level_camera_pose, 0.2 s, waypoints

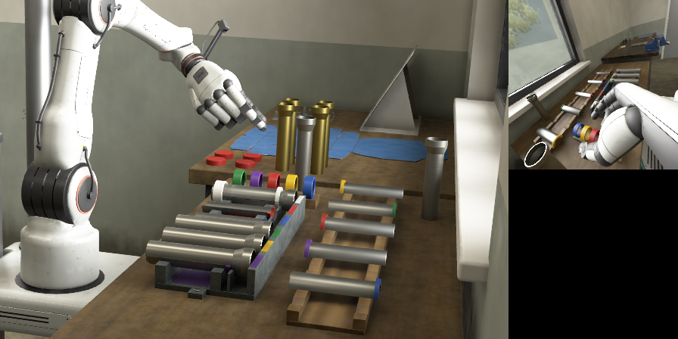R 26 328 1889, 76 66 -2, -1 -1 -100, 37, tips 21 26 177, 21 106 178, 9 62 106, -14 57 93, -30 56 84. Camera 495, 1 23 97, 100 -5 0
R507582722576566498499499400037t500500500i500500500m500500500r500500500l500500500

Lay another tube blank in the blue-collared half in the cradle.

R510586733579561502502500400037r500500499
